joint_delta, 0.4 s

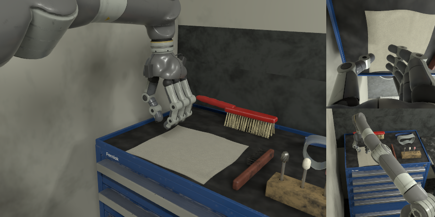R joints 58 73 -47 30 8 102 68, 323 -726 1039, -7 -3 -100, -100 -2 7, 32, tips 0 -28 175, 30 28 178, 0 27 178, -30 27 178. Torso joints 843. Camera -162 -140 1321, 61 -72 -32, -76 -65 1

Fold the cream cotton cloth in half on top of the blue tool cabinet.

R503503502490505496507499t500499500i500499501m500499501r500499501
